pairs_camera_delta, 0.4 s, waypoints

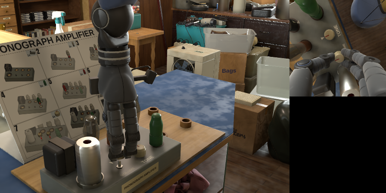R -55 103 698, 1 94 34, 34 31 -89, 11, tips 0 -17 175, 15 17 177, -15 17 178. Camera 458, 0 -93 -37

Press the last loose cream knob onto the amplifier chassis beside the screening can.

position x=+2 y=+5 z=+2 rotation rx=-2.8 ry=-2.5 rz=-0.5 grip=-11 thumb thumb_x=+0 thumb_y=+26 thumb_z=-13 index index_x=+0 index_y=-22 index_z=-10 middle middle_x=+0 middle_y=-24 middle_z=-11
